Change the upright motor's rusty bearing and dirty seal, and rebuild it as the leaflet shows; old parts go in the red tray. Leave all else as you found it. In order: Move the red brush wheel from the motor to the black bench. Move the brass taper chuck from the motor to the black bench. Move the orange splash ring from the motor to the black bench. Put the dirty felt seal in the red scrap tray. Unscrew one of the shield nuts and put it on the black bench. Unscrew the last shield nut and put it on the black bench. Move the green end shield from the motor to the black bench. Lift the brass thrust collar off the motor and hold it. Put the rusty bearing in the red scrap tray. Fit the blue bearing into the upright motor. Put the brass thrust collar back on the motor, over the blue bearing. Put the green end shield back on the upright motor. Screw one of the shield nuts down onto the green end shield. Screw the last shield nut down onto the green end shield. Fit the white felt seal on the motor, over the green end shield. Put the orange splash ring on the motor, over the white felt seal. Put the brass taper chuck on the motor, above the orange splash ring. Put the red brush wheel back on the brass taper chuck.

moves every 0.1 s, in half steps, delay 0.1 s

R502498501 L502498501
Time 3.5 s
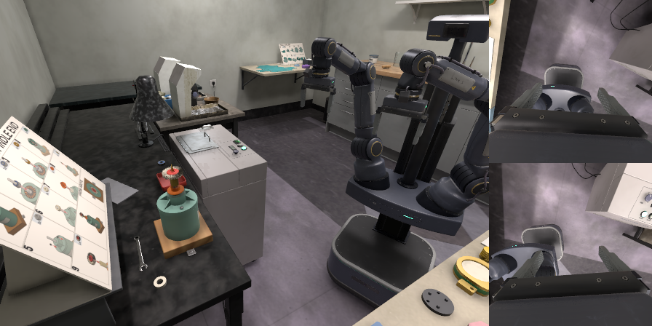C529 R573576502500600500426500567110e633549542 L621580436500600500426500567110e694550436

R502494501 L502496501
R504486499e500488500 L502486499e500486500
R504474499e502472499 L504472499e502472499
R504460499e502460499 L504460501e502460499
R502450501e498458501 L504452501e498458501
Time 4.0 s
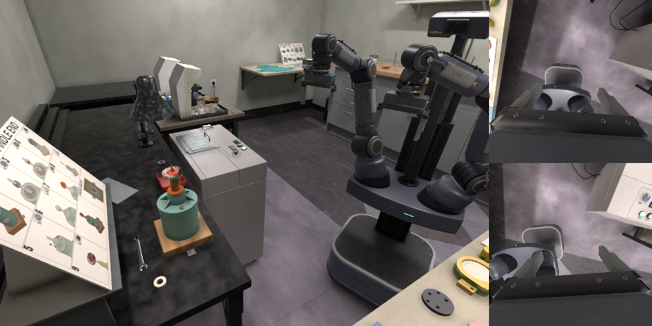C529 R573572502500600500426500567110e633546542 L621576436500600500426500567110e694548436

R502444499e494456500 L502446499e494458502
R502448501e496458499 L502448499e496458501
R504454501e500458500 L502454501e498458501
R504456501e500458500 L504456501e500458500
R504458499e502458499 L504458501e502456499
